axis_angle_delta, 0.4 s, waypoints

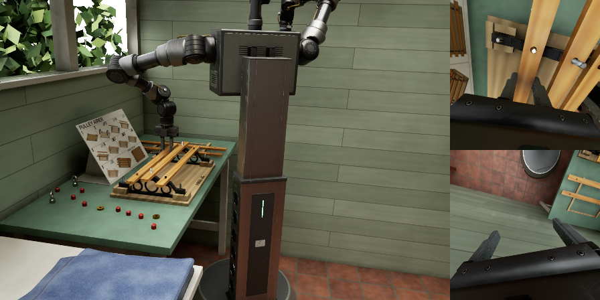R 429 -317 563, 0 0 -100, 0 100 0, 110. L 261 359 86, -1 0 -100, -45 -89 0, 32. Base. Camera -1520 568 642, 92 -27 -30, -27 -96 3

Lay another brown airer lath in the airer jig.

right position: 0.0 0.0 0.0
left position: 0.0 0.0 -0.2; rotation: -0.33 -0.93 -0.17 0.4; gripper: 0.1
base: 0.0 0.0 0.0
